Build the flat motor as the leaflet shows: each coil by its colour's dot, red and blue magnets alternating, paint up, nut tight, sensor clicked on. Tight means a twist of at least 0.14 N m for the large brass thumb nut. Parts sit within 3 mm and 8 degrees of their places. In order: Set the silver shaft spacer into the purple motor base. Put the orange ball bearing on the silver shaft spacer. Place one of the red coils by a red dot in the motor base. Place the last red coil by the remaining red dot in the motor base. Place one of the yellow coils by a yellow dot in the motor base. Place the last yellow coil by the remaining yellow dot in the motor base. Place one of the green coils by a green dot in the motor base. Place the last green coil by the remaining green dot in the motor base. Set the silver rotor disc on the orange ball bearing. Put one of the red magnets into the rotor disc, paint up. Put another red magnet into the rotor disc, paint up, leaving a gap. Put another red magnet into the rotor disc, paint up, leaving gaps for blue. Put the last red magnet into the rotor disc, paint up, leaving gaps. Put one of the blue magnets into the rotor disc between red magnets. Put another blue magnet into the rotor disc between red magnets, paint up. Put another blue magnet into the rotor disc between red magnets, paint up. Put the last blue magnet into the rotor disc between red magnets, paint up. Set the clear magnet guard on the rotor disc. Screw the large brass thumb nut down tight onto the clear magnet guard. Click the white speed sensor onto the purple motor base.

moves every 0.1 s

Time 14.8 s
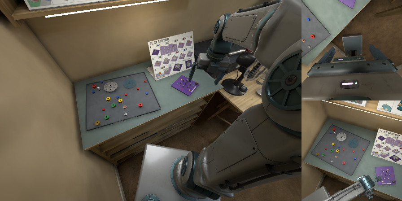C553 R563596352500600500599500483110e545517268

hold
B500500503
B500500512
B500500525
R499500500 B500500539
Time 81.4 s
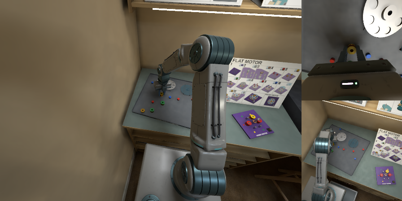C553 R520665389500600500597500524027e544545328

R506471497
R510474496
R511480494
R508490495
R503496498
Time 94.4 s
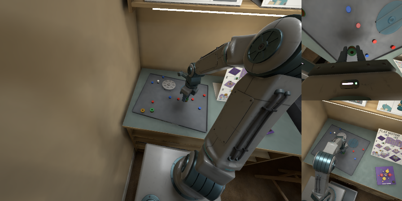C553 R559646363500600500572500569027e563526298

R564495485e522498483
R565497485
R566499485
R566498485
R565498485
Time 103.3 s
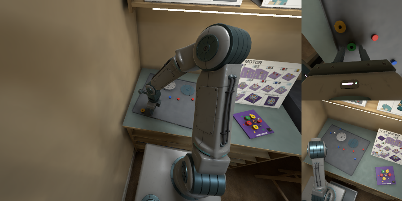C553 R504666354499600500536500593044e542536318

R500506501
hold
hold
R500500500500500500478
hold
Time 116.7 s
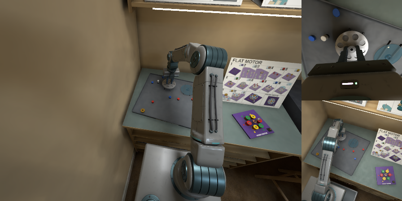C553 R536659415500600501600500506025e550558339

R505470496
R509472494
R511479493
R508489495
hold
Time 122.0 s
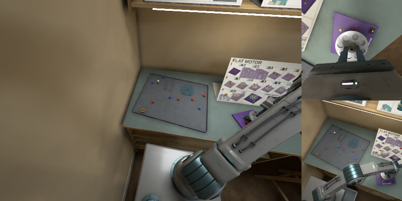C553 R663650333501600500556500417025e599543296

R499514500
R500519500
R500519500
R500514500
R499508500
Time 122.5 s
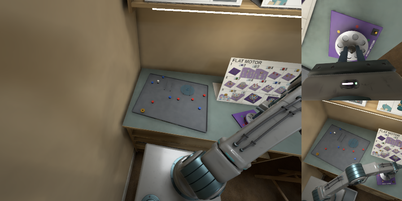C553 R663658333500600500556500417025e602546297

hold
hold
R499501500500500500514
R499501500500500500513
hold
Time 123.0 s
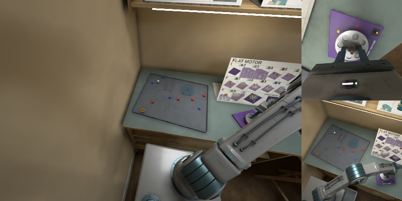C553 R663659333501600500556500417039e602546298

hold
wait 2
R501490499
R501479499500500500496
R501470499500499500500
R498470501500498500500
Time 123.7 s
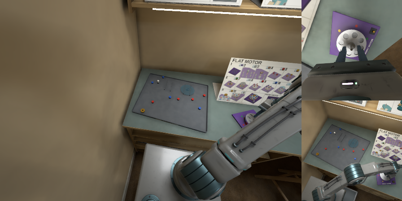C553 R663652332501600500557500418034e600543296

R489475506500495501500
R477483512500492501500
R461490521500489500500
R449494527500488500500
R443497532500486500500
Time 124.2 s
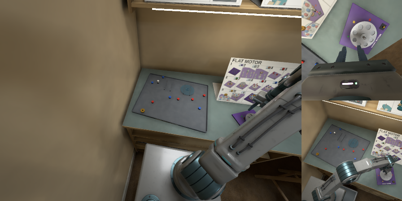C553 R648644340500600501568500427034e590536295

R442499533499484500500
R441501534499483500500
R440502533500482500500e480494506
R441501533500482501500
R443500532500482501500
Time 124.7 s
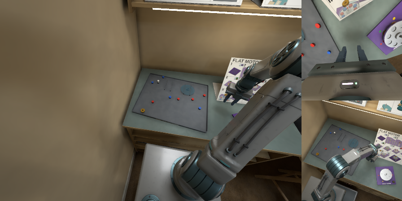C553 R621644355501600500586499448034e578532299

R443499533500485500500
R443501533500487500500
R442506532500490500500
R444512530500493500500
R451520525500496501500
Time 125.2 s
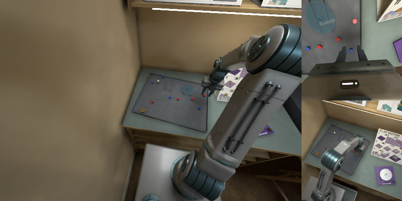C553 R588646373501600500596499471034e568533307

R463526520
R478529513
R490527506501500500500
R497520501
R500514499
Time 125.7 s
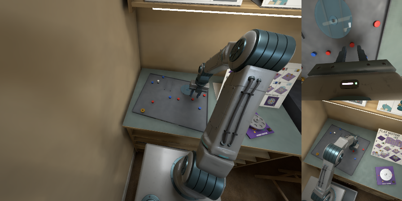C553 R577659379500600500596500472034e567539317

R500508500
R500505500
R500502500
hold
hold
hold
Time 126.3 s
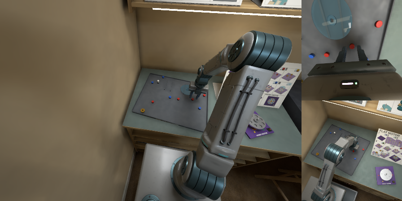C553 R577661379500600500596500472034e567540318

R500506500
R501512499
R500513499
R500509499
hold
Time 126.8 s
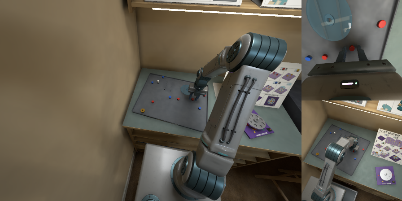C553 R577666379500600500596500472034e568542320

hold
hold
R500500500500500500478
hold
hold
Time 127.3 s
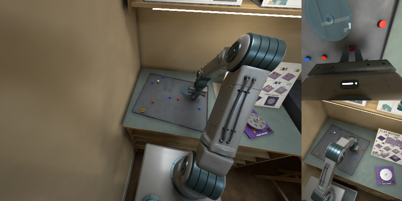C553 R577666379500600500596500472016e568542321

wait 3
R500492500
R501484500
R503475498
R505472497
R509474495
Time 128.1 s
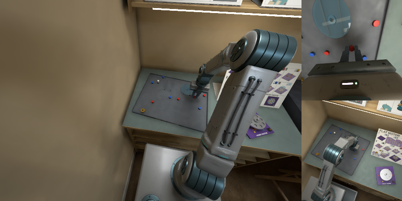C553 R578659378500600500596500472016e567538315

R511480494
R508489495
hold
hold
R500500500
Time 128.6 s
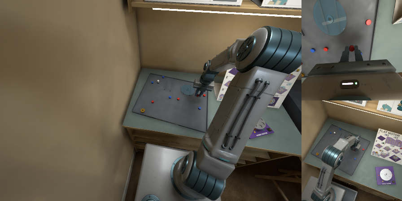C553 R581652377500600500596500472016e567535312

R502499499
R509497496500502500500
R520494491500504500500
R537490483500507500500
R550488476500511500500
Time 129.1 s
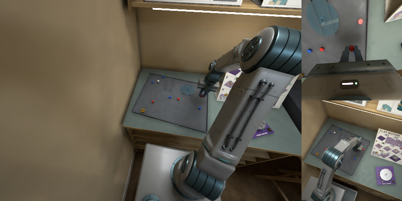C553 R590650373500600500594500467016e570534309

R557488472500516500500
R559489472500519500500
R560490472500520500500
R560492472500521500500e521502488
R560495471499521500500e523505490
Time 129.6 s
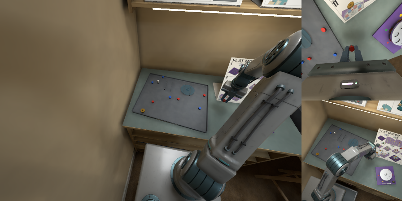C553 R620644359500600500579500438016e579533301

R559497471499520499500
R559499471500518499500
R559499472500515500500
R560501472500510500500
R559502474500506500500
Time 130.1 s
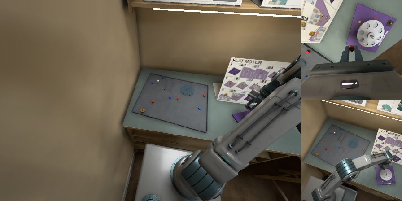C553 R648643346500600500559500419016e592539298

R554504475
R546507479500501499500
R532514485
R519520491
R508521497
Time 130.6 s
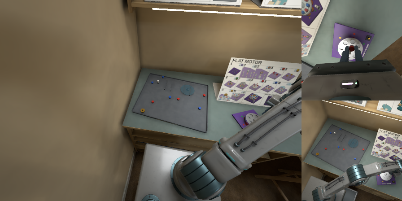C553 R671649335500600500556500417016e604548297

R502517500
R500512501
R499509500
R499506499
R499504500
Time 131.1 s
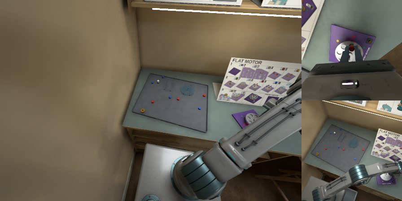C553 R672656335501600500556500417016e606551298

R500502500
hold
R500500500
hold
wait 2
R500502500
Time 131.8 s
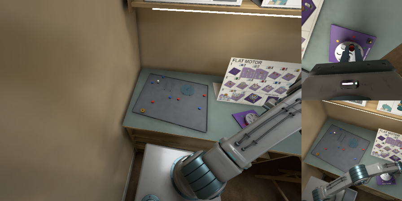C553 R672656335501600500556500417016e606551298

R501503500
R501504500
R501504500
R500505500
R500504500
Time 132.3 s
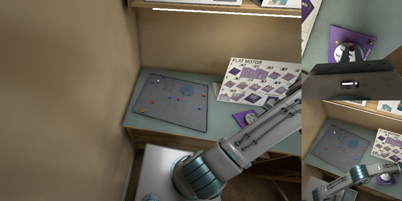C553 R672659335500600500555500417016e607552299

hold
hold
hold
R500501500500500500514
R499501500500500500513
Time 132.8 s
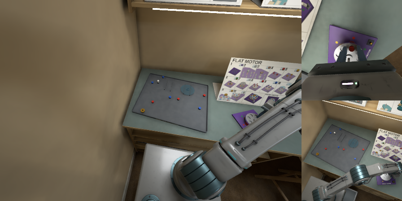C553 R672659335501600500555500417030e608552299

hold
R500499500
hold
hold
hold
R500490500
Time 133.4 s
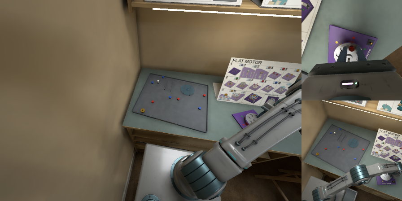C553 R672659335501600500555500417029e607552299

R500478500500500500504
R500469501
R497469502500498500500
R488476505500495500500
R475483508500491500500
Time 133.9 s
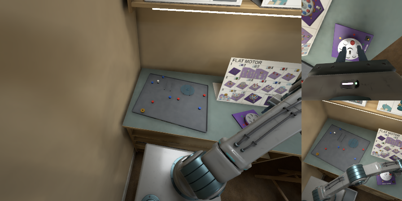C553 R670646336501600500558500419033e602546297

R457491516500489500500
R442495523500488501500
R435497527500486501500
R435498526500484500500
R436500524500482500500
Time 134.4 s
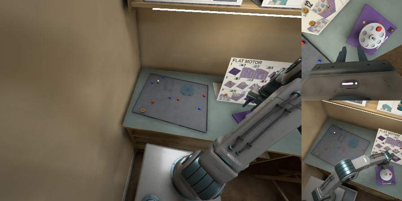C553 R642643347501600500575500434033e588536297

R437501524500481500500
R437502524500480500500
R437502522499480500500e480492502
R436501522499480501500
R437500522500481501500
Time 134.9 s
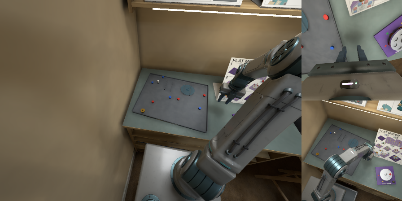C553 R609644358501600500594499465033e575530298

R436500523500481501500
R437500522500483500500
R437501523500486500500
R437503523500489500500
R437506524500492501500
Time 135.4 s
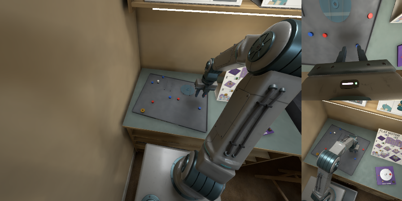C553 R577644370501600500600499492033e565529303

R438510523500494501500
R446518520
R458526517
R474529511501500500500
R488528505
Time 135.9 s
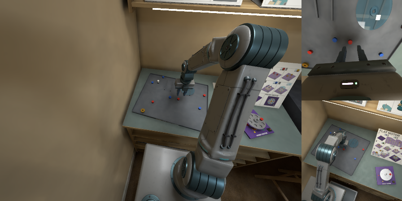C553 R553653379500600500600500497033e557535315

R496521501
R499514500
R500508500
R501504499
R501502499
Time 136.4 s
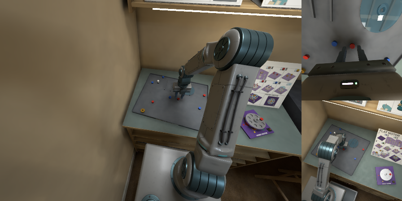C553 R551662379500600500600500497033e557538320

hold
R500500500
hold
R500500500
R501506501
R501511501
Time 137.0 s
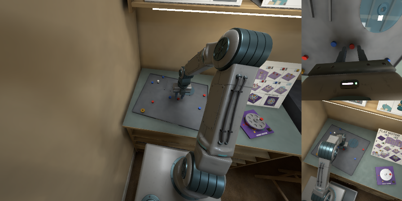C553 R551663379500600501600500497033e557539320

R501512501
R500509500
hold
hold
hold
R500500499500500500478
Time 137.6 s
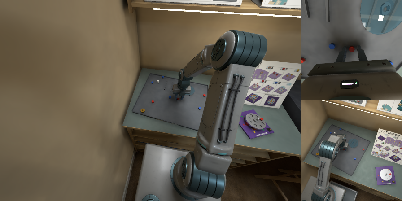C553 R551666380500600501600500497033e557541322

hold
hold
hold
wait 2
R500492500
R500483500
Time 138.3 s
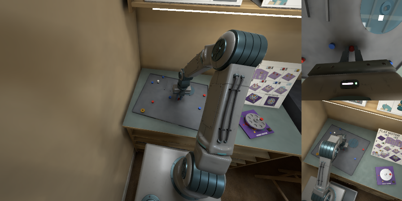C553 R551666379500600500600500497016e557540322

R502474499
R506471498
R510473496
R511480495
R507489496
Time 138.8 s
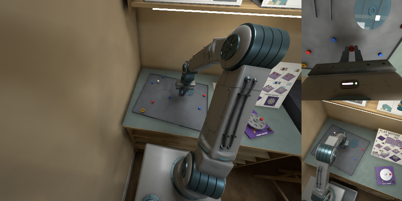C553 R554654378500600501600500497016e558534313

hold
hold
hold
R510497496
R523494492500501500500
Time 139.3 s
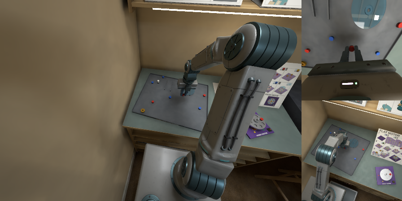C553 R558651377501600500600500497016e558533312

R541489486500503500500
R554486482500505500500
R561487479500507500500
R563490479500508500500
R562492479499509500500
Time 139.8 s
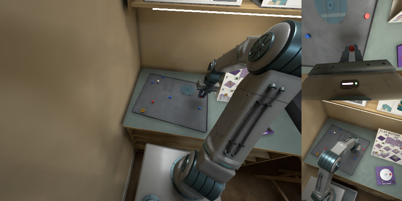C553 R586645367500600501599500486016e567530303

R561493479499509500500e523500487
R561495478500509500500
R561498478500509500500
R560500478500509500500
R561500478500508499500
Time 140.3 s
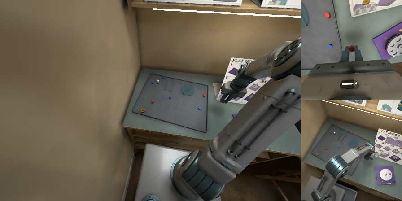C553 R614644358500600500596500472016e579531298

R563500478500507499500
R564500478500506500500
R563501479500504500500
R560501479
R553504481
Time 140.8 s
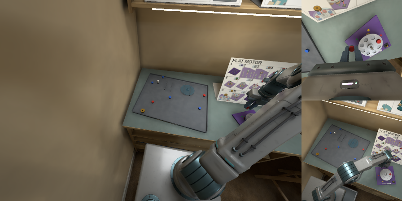C553 R650644346500600500593500464016e593538295

R544508484
R530515489
R517519494
R507520498
R502517500
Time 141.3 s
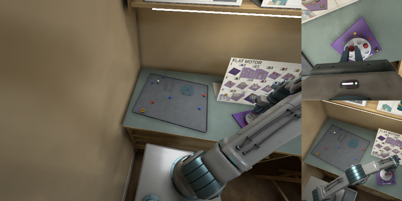C553 R661652341500600500593500464016e602546296

R500513500
R499508501
R499505501
R500503501
R500502500
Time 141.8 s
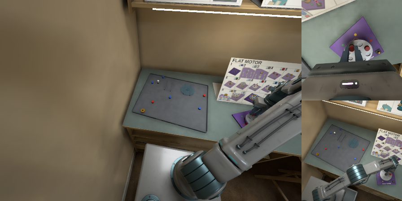C553 R661656342500600500593500464016e604547297

R500501500
hold
hold
R500502501
R499504500
R499505500
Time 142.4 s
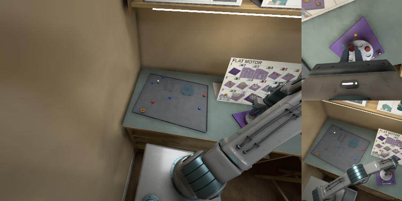C553 R661657342500600500593500464016e604548297

R500505500
R500504500
R500504500
hold
hold
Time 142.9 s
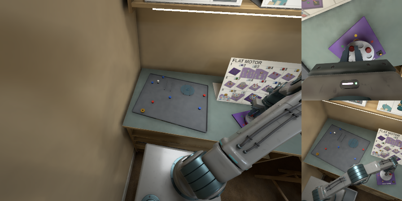C553 R661659342500600500593500464016e605549298

hold
R500500500500500500515
R500500500500500500512
hold
hold
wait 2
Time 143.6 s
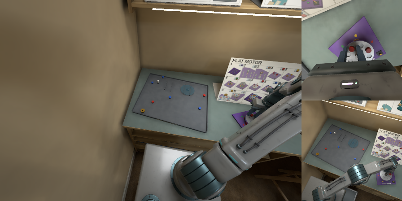C553 R661659342500600500593500464028e605549298

R499490500
R499479500500500500505
R500471500
R499470501
R491475502500498500500
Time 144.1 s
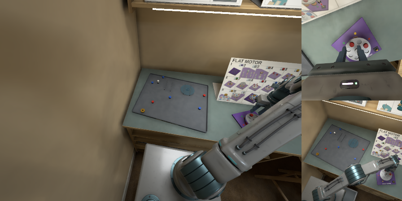C553 R661649342500600500593500464033e601544296

R479483504500496500500
R461491508500494500500
R447495512500494500500
R438498513500494500500
R435500513500493500500e471483497
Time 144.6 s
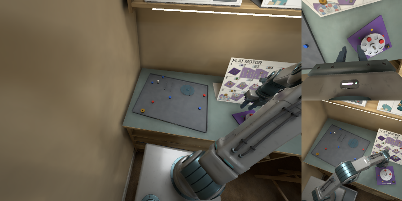C553 R640644346501600501596500473033e589535294

R436501513500491500500
R437501512499490501500
R436501513499490501500
R436500514500489501500
R437499513500489500500
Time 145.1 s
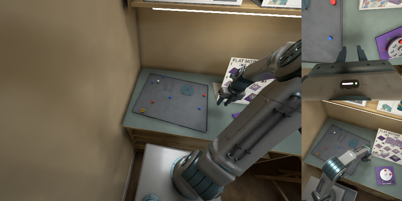C553 R607644353500600500599500490033e575528294

R437498513500489500500
R437499512500489500500
R436499512500489501500
R436499512500489501500
R436499513500489501500
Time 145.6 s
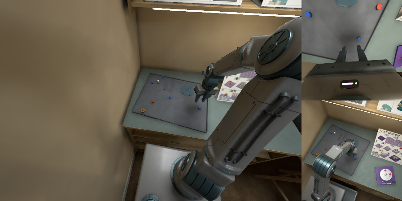C553 R574643359500600500600500510033e563525295

R436500513500490500500
R437501512500490500500
R436501513500491500500
R436502513500492501500
R437502514500494501500
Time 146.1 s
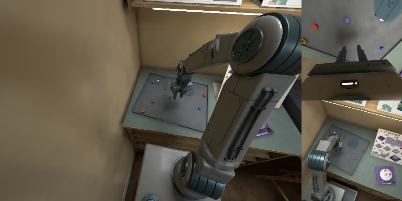C553 R540644366501600500596499526033e553526301

R438503514500495501500
R439508513500496500500e482512524
R441515511
R450522509
R462526507
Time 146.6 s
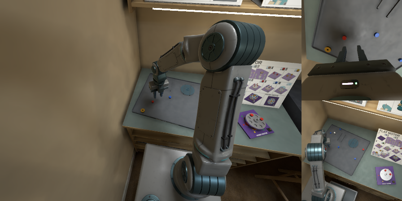C553 R510650371501600500595499532033e542533314

R478527505501499501500
R490524503
R498518501
R500512500
R500507500
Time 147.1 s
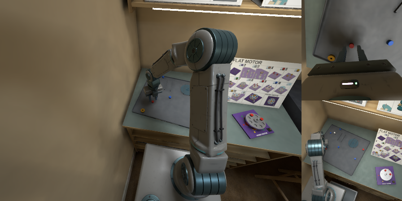C553 R504660373500600500595500532033e538539321

R500504500
hold
hold
hold
R500506499
R500512499
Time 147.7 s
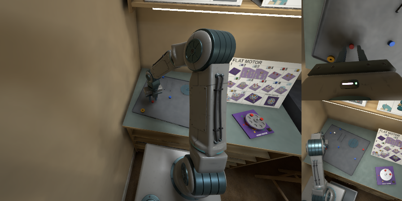C553 R504662373500600501595500532033e538540322

R500513499
R500508500
R500504500
hold
R500500500
